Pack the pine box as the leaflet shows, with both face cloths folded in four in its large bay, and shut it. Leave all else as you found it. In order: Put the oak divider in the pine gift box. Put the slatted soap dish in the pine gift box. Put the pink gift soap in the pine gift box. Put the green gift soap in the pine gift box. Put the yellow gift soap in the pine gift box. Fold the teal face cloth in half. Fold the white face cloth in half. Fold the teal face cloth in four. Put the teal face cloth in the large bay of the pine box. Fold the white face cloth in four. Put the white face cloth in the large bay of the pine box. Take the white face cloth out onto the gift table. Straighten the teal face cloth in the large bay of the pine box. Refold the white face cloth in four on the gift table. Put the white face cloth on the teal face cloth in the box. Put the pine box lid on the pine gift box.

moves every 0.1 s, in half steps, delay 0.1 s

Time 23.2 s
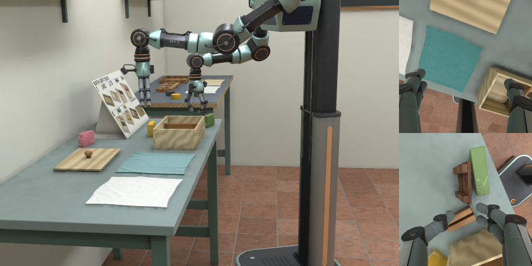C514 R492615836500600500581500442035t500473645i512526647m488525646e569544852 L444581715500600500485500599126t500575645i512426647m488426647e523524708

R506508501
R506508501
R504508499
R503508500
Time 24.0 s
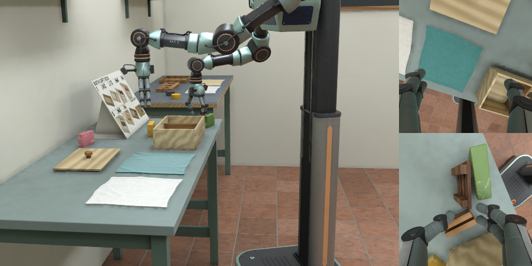C514 R493620837500600500581500442035t500473645i512526647m488525646e570546850 L444581715500600500485500599126t500575645i512426647m488426647e523524708

R502508499
R503508498
R503508498
R503510498
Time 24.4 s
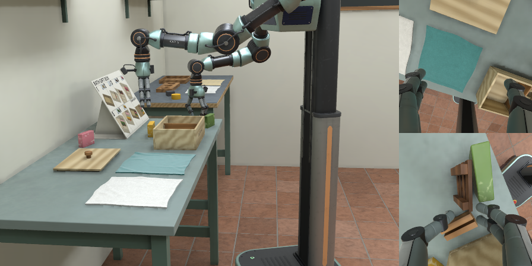C514 R492622837500600500581500442035t500473645i512526647m488525646e570546849 L444581715500600500485500599126t500575645i512426647m488426647e523524708

R500508500
R498506501
R496502505
R495500506
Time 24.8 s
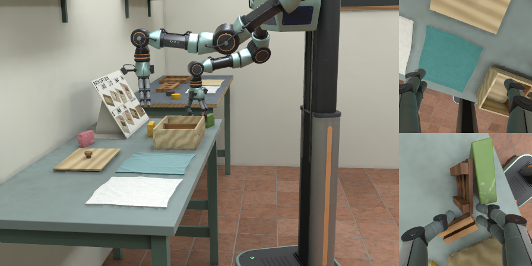C514 R492624837500600500581500442035t500473645i512526647m488525646e569547848 L444581715500600500485500599126t500575645i512426647m488426647e523524708

R494496505
R494494505i500500499
R492492506
R492494506
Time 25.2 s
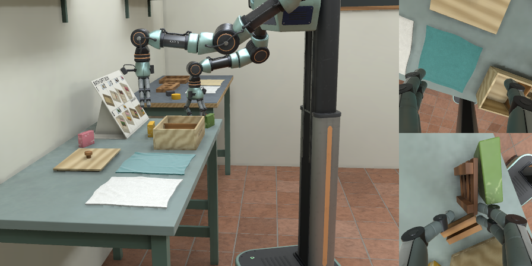C514 R490624839500600500581500442036t500473645i512526647m488525646e568547848 L444581715500600500485500599126t500575645i512426647m488426647e523524708

R494494505
R494494502
R492496503
R495496504
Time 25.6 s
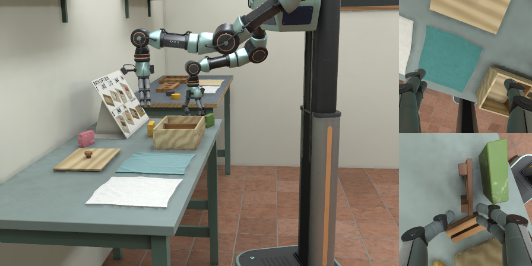C514 R489623840500600500581500442035t500473645i512526646m488525646e566546849 L444581715500600500485500599126t500575645i512426647m488426647e524524708

R497496502
hold
hold
hold
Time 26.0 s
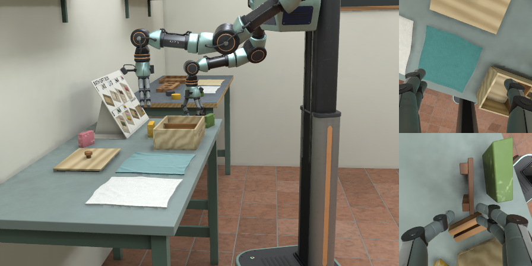C514 R487623841500600500581500442035t500473645i512526646m488525646e565546849 L444581715500600500485500599126t500575645i512426647m488426647e524524708

hold
hold
R504498502
R509498506
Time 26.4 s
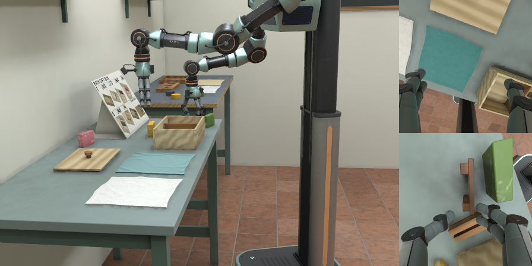C514 R487623841500600500581500442035t500473645i512526646m488525646e565546849 L444581715500600500485500599126t500575645i512426647m488426647e524524708

R516498511
R518496514
R516496518
R514498522
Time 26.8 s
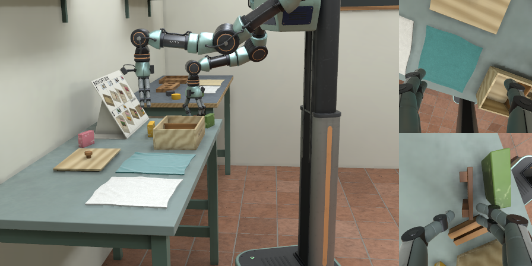C514 R489623843500600500581500442035t500473645i512526646m488525646e567545852 L444581715500600500485500599126t500575645i512426647m488426647e524524708

R513498520
R517500515t500504500i500497500m500496500
R522500509t500505500i500496500m500495500
R522498503t500505500
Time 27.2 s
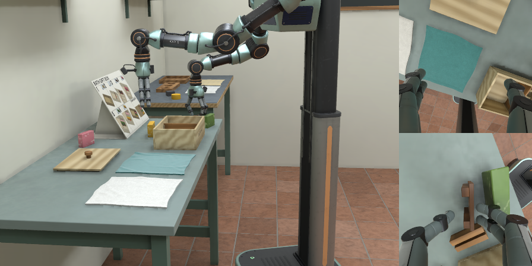C514 R492623847500600500581500442034t500474645i512525646m488525646e569542856 L444581715500600500485500599126t500575645i512426647m488426647e523524708

R520498500t500505500i500496500m500495500
R514500499t500505500i500497501m500495500
Ri500497501
Ri500501501m500499500
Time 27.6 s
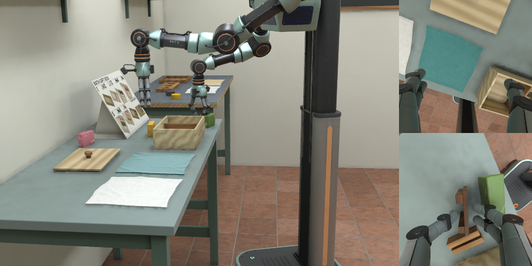C514 R496623848500600500581500442021t500480645i512518646m488519646e571540858 L444581715500600500484500599126t500575645i512426647m488426647e523524708

R504500499t500507498i500497499m500495499
Rt500501500i500501500m500499500
Rt500503500i500498501m500497500
Rt500503501i500498501m500496500
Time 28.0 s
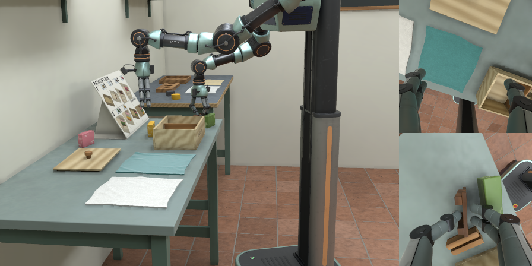C514 R496623848500600500581500442013t500485645i512515645m488515646e572540858 L444581715500600500484500599126t500575645i512426647m488426647e523524708

Rm500496500
Rt500504500i500496500m500496500
Rt500505500i500496500m500496500
Rt500505500i500496500m500496500
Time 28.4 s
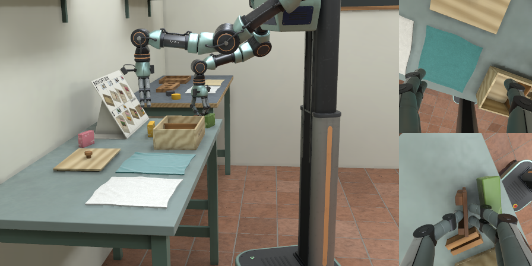C514 R496623848500600500581500442007t500488645i512513646m488512646e572540858 L444581715500600500485500599126t500575645i512426647m488426647e523524708

Rt500501500i500501500m500499500
Rt500505497i500497498m500497498
Rt500509495i500493497m500493497
Rt500512494i500490496m500490496
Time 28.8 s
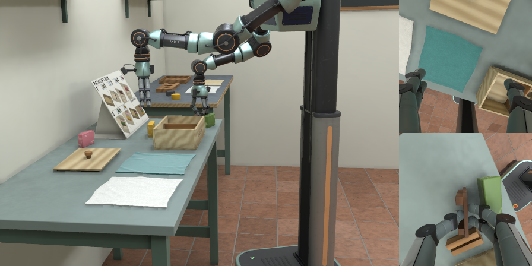C514 R496623848500600500581500442004t500490646i512511646m488511647e572540858 L444581715500600500485500599126t500575645i512426647m488426647e523524708

hold
R502496499
R500482500
R500466503
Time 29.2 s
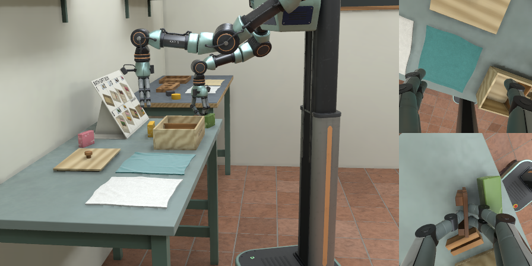C514 R496623848500600500581500442002t500491645i512510646m488510646e572540858 L444581715500600500485500599126t500575645i512426647m488426647e523524708

R498450504
R500438503
R498434497500498500500
R496432491500494500500
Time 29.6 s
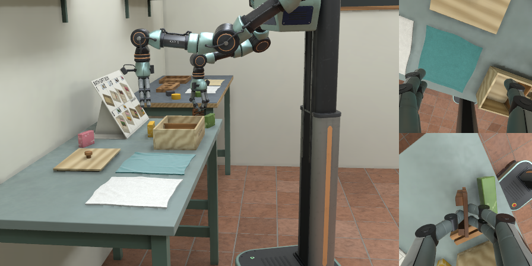C514 R495614849500600500581500442002t500491645i512510646m488510646e571534865 L444581715500600500485500599126t500575645i512426647m488426647e523524708

R495434486499492498500
R491436482500490500500
R483448471500486500500
R477464460500484500500
